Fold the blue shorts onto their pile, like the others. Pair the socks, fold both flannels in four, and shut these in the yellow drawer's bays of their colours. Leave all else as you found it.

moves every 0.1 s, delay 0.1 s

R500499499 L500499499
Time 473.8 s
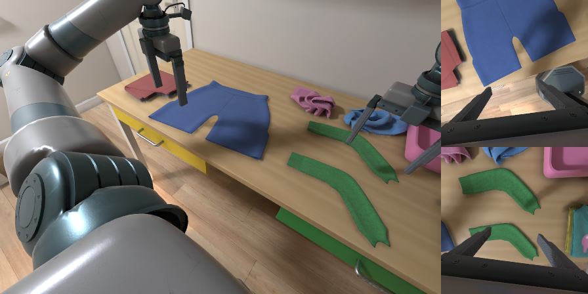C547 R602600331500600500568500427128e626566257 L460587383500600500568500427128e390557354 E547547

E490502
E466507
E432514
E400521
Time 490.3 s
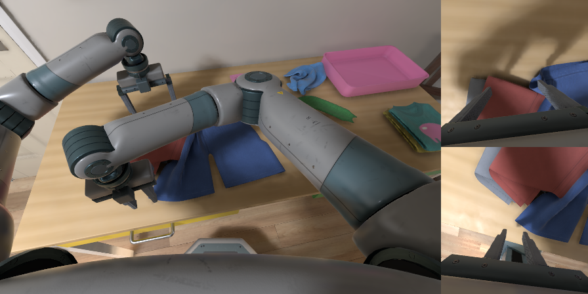C557 R447638291500600500594500533044e521579331 L443634371502600498594499533128e379582318 E500557

L503496504501500502500e504495505
hold
hold
hold
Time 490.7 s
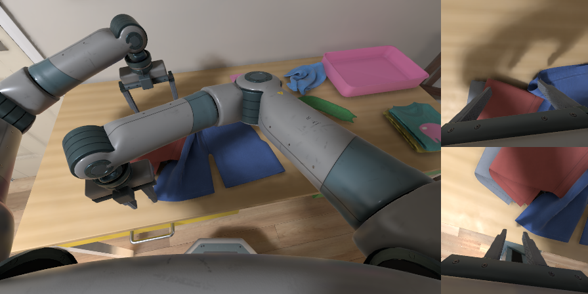C557 R447638291500600500594500533044e521579331 L443633373500600499594500533128e380580319 E500557

hold
hold
L501498499
L501498498
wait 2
L501498499
hold
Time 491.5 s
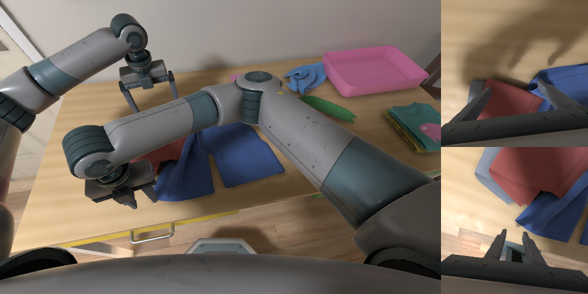C557 R447638291500600500594500533044e521579331 L443633373500600499594500533128e380580319 E500557

hold
L500499492501500500496
L498500484501500500489
L497502474
L496504469500500500493
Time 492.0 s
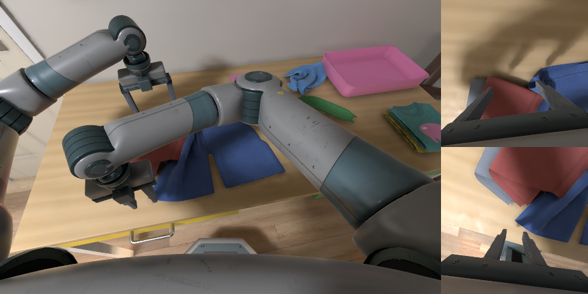C557 R447638291500600500594500533044e521579331 L443633367500600501594500533110e377581316 E500557

L496507466
L495509466500500500494
L495511466
L495512468500500500497
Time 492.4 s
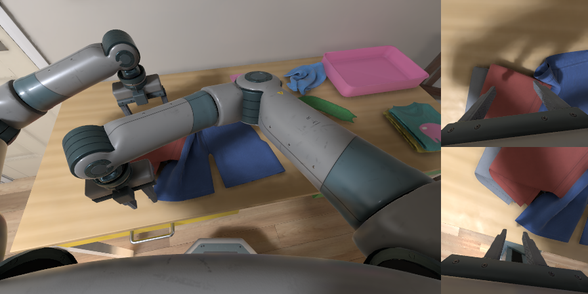C557 R447638291500600500594500533044e521579331 L441637355500600501594500533101e371583310 E500557

L496514472
L497515477
L498515483
L499512488
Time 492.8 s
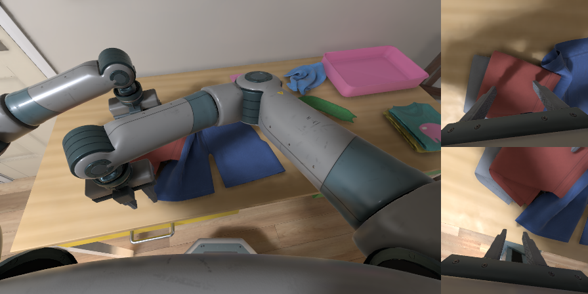C557 R447638291500600500594500533044e521579331 L439642348500600501594500533101e367586305 E500557

L500507493
L501502496500500500503
hold
L501499499500500500496
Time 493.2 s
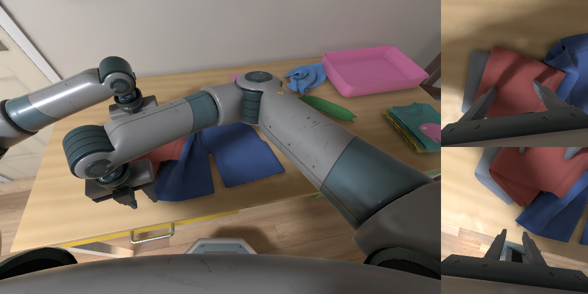C557 R447638291500600500594500533044e521579331 L439644347500600501594500533104e366587304 E500557

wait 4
L501499499
L501500499
L501501499
L501502499
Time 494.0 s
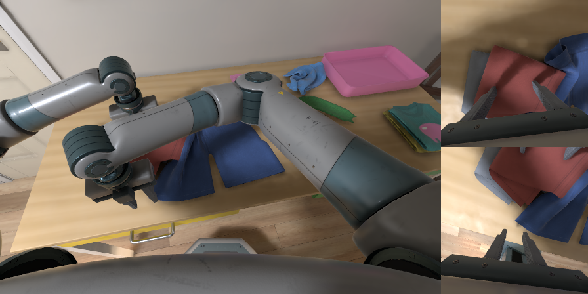C557 R447638291500600500594500533044e521579331 L439644347500600501594500533100e366587304 E500557

L501502499
L501502499
hold
hold
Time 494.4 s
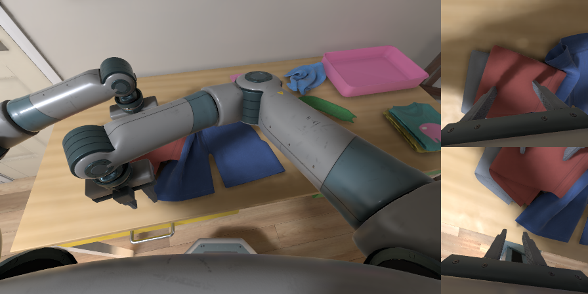C557 R447638291500600500594500533044e521579331 L439645347500600500594500533100e367588304 E500557

L501501499500500500500
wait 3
L499501498
L496501497500499500500
L492501496500497500500
L488501495500496500500
L486501494500495500500
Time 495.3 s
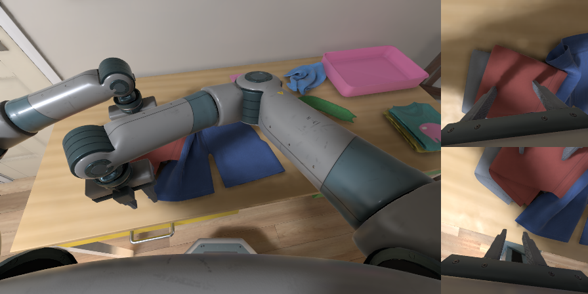C557 R447638291500600500594500533044e521579331 L437645346500600500594500535099e365587303 E500557

L485502493500495500500
L484502493500494500500
L484502493500494500500
L484501494500494500500
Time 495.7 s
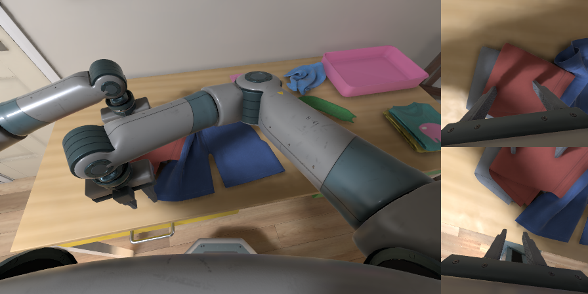C557 R447638291500600500594500533044e521579331 L432645344500600500591500542099e361586298 E500557

L484501494500495500500
L485501494500495500500
L486501495500495500500
L489501496500496500500
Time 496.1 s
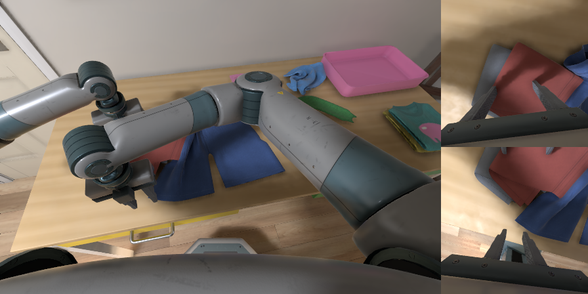C557 R447638291500600500594500533044e521579331 L427645343500600500589500547100e357585294 E500557

L492501497500497500500
L495501498
L497501498500499500500
hold
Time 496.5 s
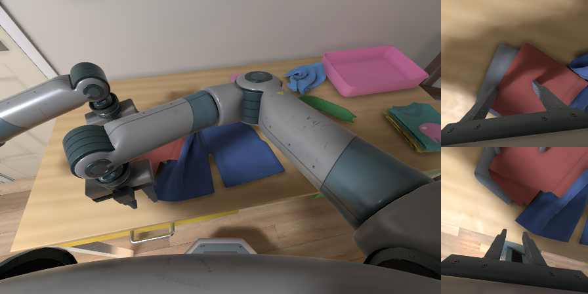C557 R447638291500600500594500533044e521579331 L424645342500600500587500550099e355584292 E500557

hold
hold
L502494500500504500500
L505490500501509501500
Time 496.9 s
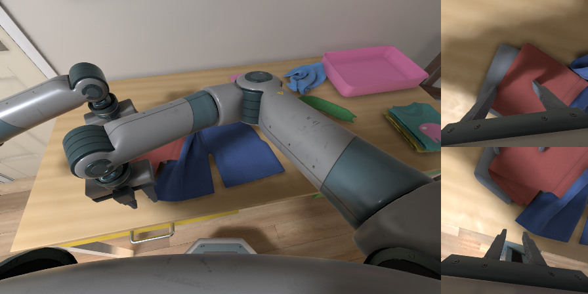C557 R447638291500600500594500533044e521579331 L423645341500600499587500549100e355584292 E500557

L509488501501515500500
L513490501501519500500
L513494501500522500500
L513496501500523501500
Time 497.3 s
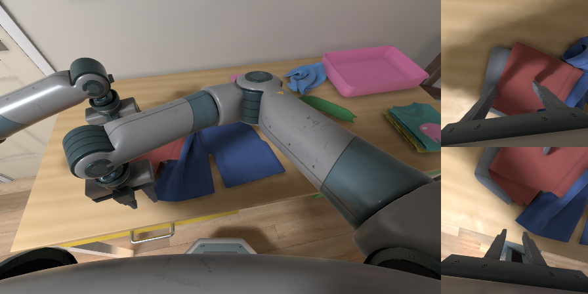C557 R447638291500600500594500533044e521579331 L427641342500600500596500529100e357583295 E500557

L512498502500522501500
L513499502500522500500
L513500502500522500500
L513500501500523500500
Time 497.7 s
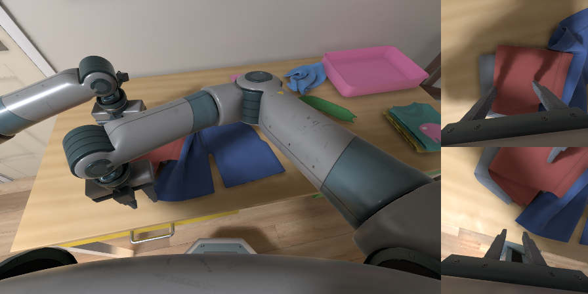C557 R447638291500600500594500533044e521579331 L431641343500600500600500502100e360584298 E500557

L513499502500523500500
L513499502500522500500
L513499502500522500500
L513499502500522500500
